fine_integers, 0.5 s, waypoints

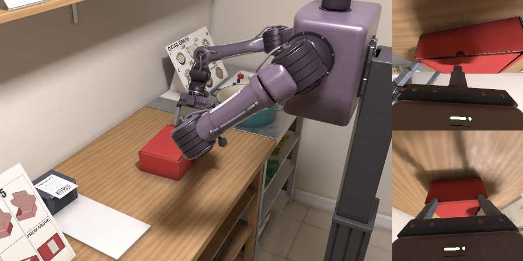R 563 -165 87, -4 54 -84, -100 -8 0, 100. L 510 -52 105, 69 -17 -70, 24 97 0, 0. Base. Camera -135 1123 885, 40 -78 -49, -88 -47 2
56332,-16504,8731,-19731,18259,5837,9974,51011,-5158,10539,2829,23388,-1145,0,0,0,0

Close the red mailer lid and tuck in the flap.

56091,-16412,7779,-19878,18215,5615,10025,50923,-5025,12617,2833,23405,-1135,18,5,0,3
